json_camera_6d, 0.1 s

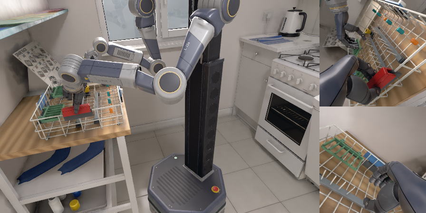R -402 -88 958, -11 88 45, -96 3 -29, 36, tips 15 21 124, 21 72 125, 4 72 125, -12 73 122, -27 75 110. L -334 7 785, -26 86 45, 27 51 -82, 15, tips 16 -31 124, 24 -60 126, 7 -61 125, -10 -43 56, -22 -41 51. Base. Camera 1328, -6 -86 -50
{"right": {"position": [-0.402, -0.088, 0.958], "rotation": [0.274, 0.465, -0.842, -0.956, 0.035, -0.292], "gripper": 0.036, "thumb": [0.015, 0.021, 0.124], "index": [0.021, 0.072, 0.125], "middle": [0.004, 0.072, 0.125], "ring": [-0.012, 0.073, 0.122], "little": [-0.027, 0.075, 0.110]}, "left": {"position": [-0.334, 0.007, 0.785], "rotation": [0.928, 0.087, 0.362, 0.271, 0.509, -0.817], "gripper": 0.015, "thumb": [0.016, -0.031, 0.124], "index": [0.024, -0.060, 0.126], "middle": [0.007, -0.061, 0.125], "ring": [-0.010, -0.043, 0.056], "little": [-0.022, -0.041, 0.051]}, "base": [0.000, 0.000, 0.000]}

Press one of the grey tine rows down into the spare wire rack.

{"right": {"position": [-0.402, -0.088, 0.958], "rotation": [0.274, 0.466, -0.841, -0.956, 0.034, -0.292], "gripper": 0.037, "thumb": [0.015, 0.021, 0.124], "index": [0.021, 0.072, 0.125], "middle": [0.004, 0.073, 0.126], "ring": [-0.012, 0.073, 0.122], "little": [-0.027, 0.074, 0.110]}, "left": {"position": [-0.332, 0.009, 0.786], "rotation": [0.928, 0.088, 0.361, 0.270, 0.508, -0.818], "gripper": 0.000, "thumb": [0.018, -0.052, 0.117], "index": [0.022, -0.047, 0.121], "middle": [0.006, -0.053, 0.122], "ring": [-0.010, -0.043, 0.056], "little": [-0.021, -0.041, 0.052]}, "base": [0.000, 0.000, 0.000]}
